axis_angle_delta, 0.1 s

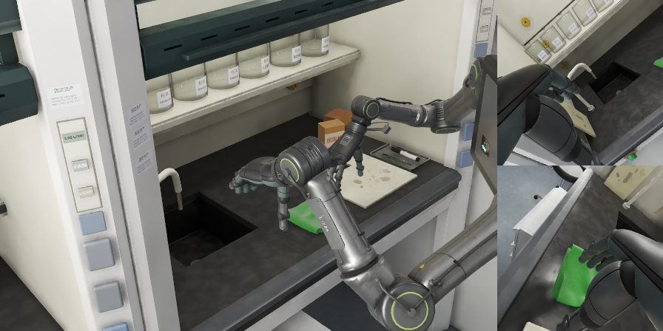R 448 -405 136, -7 -7 -100, 74 67 -10, 101, tips 18 -4 149, 25 115 150, 5 115 149, -15 116 145, -32 114 127. L 687 203 426, 15 -20 -97, -55 80 -25, 114, tips 18 13 147, 25 -124 148, 5 -125 149, -15 -125 145, -33 -123 122. Camera 621 1296 1117, 8 -88 -47, -100 -7 -5

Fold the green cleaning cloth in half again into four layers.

right position: 0.7 -0.6 -1.1; rotation: 0.02 -0.13 -0.99 10.5; gripper: 10.0; thumb: 0.0 0.1 -0.1; index: 0.0 -0.1 0.0; middle: 0.0 0.0 0.0; ring: 0.0 0.0 0.0; little: -0.1 0.1 0.0
left position: 0.0 0.0 0.0; index: 0.0 0.0 0.0
